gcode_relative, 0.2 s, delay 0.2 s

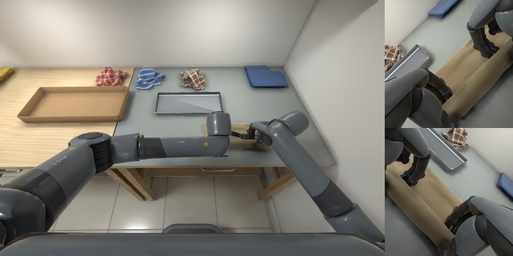R 484 -264 23, -18 0 -98, 97 19 -17, 22, tips 17 28 123, 25 67 125, 6 66 125, -13 41 65. L 485 -117 22, -18 0 -98, -97 19 18, 24, tips 17 -27 123, 25 -68 125, 6 -67 125, -13 -40 66. Base. Head 0 54. Camera 123 0 629, 58 0 -81, 0 -100 0

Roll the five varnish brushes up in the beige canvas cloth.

T1 G91 G1 X1.2 Y0.6 Z0.9 A0.0 B5.3 C0.0 S22.0
T2 G91 G1 X0.9 Y-0.1 Z0.8 A0.0 B5.6 C0.0 S23.2
